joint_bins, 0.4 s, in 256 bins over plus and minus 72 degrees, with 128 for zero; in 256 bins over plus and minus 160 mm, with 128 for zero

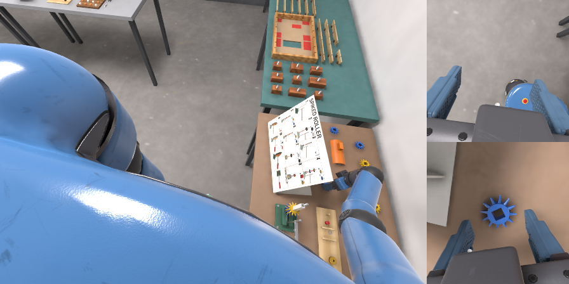R joints 18 32 36 7 -66 -73, 578 -347 837, 7 10 -99, 80 -60 0, 70. L joints 87 -10 128 24 -106 -58, 182 517 1049, 40 15 -91, 34 -94 0, 94. Torso joints 835. Base. Camera 84 32 1741, 39 23 -89, 51 -86 0

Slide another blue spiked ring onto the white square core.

128 128 128 128 128 128 189 128 128 128 128 128 128 255 100 128 128 128
